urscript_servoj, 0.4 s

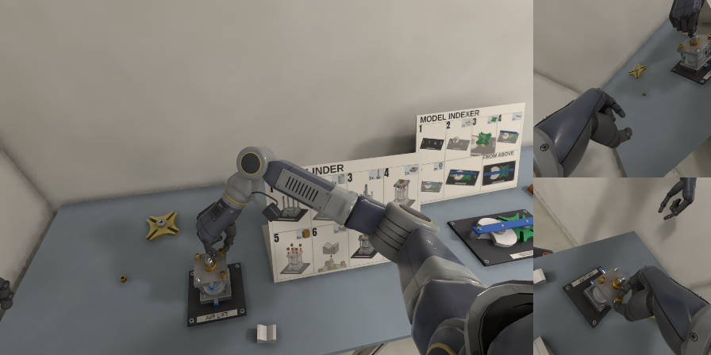R joints 27 62 -72 77 91 -81 -61, 473 -28 132, 0 0 -100, -24 97 0, 1, tips 15 36 124, 16 58 125, 7 45 63, -10 43 56, -22 41 51. L joints 98 85 -83 118 89 -61 -1, 397 334 232, 0 0 -100, -94 34 -1, 12, tips 15 -28 124, 15 -66 125, 7 -44 74, -10 -40 66, -21 -39 60. Torso joints 654. Base. Head -18 42. Camera 113 -24 672, 71 -23 -67, -31 -95 0
servoj([0.4711, 1.0902, -1.2495, 1.3363, 1.5829, -1.4174, -1.0708]) # right
rq_move(252) # right
set_thumb([0.015, 0.036, 0.124]) # right
set_index([0.016, 0.058, 0.125]) # right
set_middle([0.007, 0.045, 0.063]) # right
set_ring([-0.010, 0.043, 0.056]) # right
set_little([-0.022, 0.041, 0.051]) # right
servoj([1.7112, 1.4791, -1.4514, 2.0550, 1.5532, -1.0660, -0.0156]) # left
rq_move(224) # left
set_thumb([0.015, -0.028, 0.124]) # left
set_index([0.015, -0.066, 0.125]) # left
set_middle([0.007, -0.044, 0.074]) # left
set_ring([-0.010, -0.040, 0.066]) # left
set_little([-0.021, -0.039, 0.060]) # left
set_torso([0.654])
set_base([0.000, 0.000, 0.0000])
set_head([-0.3125, 0.7328])

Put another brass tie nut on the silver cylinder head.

servoj([0.5753, 1.0320, -1.2874, 1.5220, 1.3966, -1.2746, -0.6752]) # right
rq_move(253) # right
set_thumb([0.019, 0.069, 0.108]) # right
set_index([0.023, 0.025, 0.107]) # right
set_middle([0.007, 0.045, 0.064]) # right
set_little([-0.021, 0.041, 0.052]) # right
servoj([1.7124, 1.4794, -1.4506, 2.0566, 1.5535, -1.0662, -0.0150]) # left
rq_move(226) # left
set_middle([0.007, -0.043, 0.074]) # left
set_little([-0.021, -0.039, 0.059]) # left
set_base([0.000, 0.000, -0.0001])
set_head([-0.3100, 0.7330])
